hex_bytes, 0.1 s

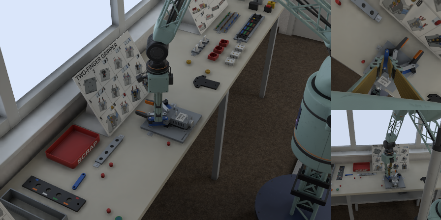R -26 1231 1417, 0 100 0, -4 0 100, 15. Base. Camera 2105, 0 65 76, 100 0 0

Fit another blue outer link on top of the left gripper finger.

8007FF808800800800FF7800800800
